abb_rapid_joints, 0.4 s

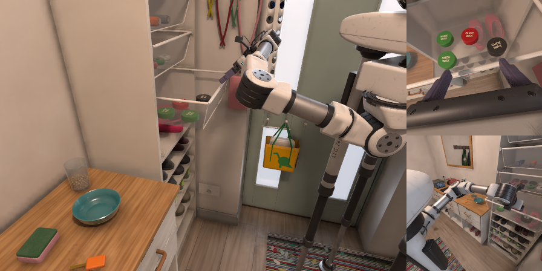R joints 32 106 74 107 118 99 -86, 362 -574 348, 48 -55 -68, -75 -67 1, 94. Torso joints 619. Camera 968 304 650, -43 -76 -48, -87 49 1
MoveAbsJ [31.9,105.9,74.3,106.6,117.6,99.5,-86.0], vmax, fine, tool0;
g_MoveTo 94.4;
Set_torso [619.0];

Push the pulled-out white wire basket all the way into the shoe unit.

MoveAbsJ [32.6,103.6,80.6,113.5,123.4,101.0,-95.9], vmax, fine, tool0;
